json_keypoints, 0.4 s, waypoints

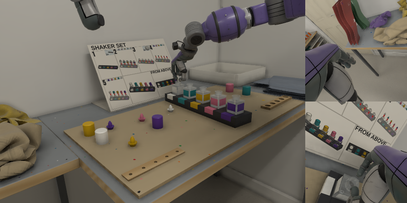R 587 -465 96, 0 0 -100, 74 -67 0, 12, tips 18 27 107, 17 66 108, 7 43 74, -10 40 66. L 431 329 331, 0 1 -100, -94 -34 0, 96, tips 15 12 123, 21 -106 124, 4 -106 125, -13 -107 122. Base. Camera 247 464 318, 43 -85 -30, -90 -44 -5
{"right": {"points": [587.0, -464.4, 215.8, 574.6, -454.2, 95.8, 598.6, -475.9, 95.8], "thumb": [17.5, 27.4, 107.0], "index": [17.2, 66.4, 108.2], "middle": [6.6, 43.3, 74.2], "ring": [-9.9, 40.1, 65.9]}, "left": {"points": [430.3, 328.9, 451.3, 375.9, 310.0, 331.1, 485.1, 349.0, 331.5], "thumb": [15.0, 12.0, 123.1], "index": [21.1, -105.7, 124.2], "middle": [4.0, -106.2, 125.3], "ring": [-12.5, -106.9, 121.5]}, "base": [0.0, 0.0, 0.000]}

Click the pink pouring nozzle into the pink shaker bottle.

{"right": {"points": [586.3, -463.6, 252.1, 573.9, -453.3, 132.1, 597.9, -475.0, 132.1], "thumb": [17.6, 27.4, 106.0], "index": [17.1, 66.3, 108.2], "middle": [6.6, 43.4, 74.4], "ring": [-9.9, 40.1, 66.0]}, "base": [-0.1, 0.3, 0.000]}
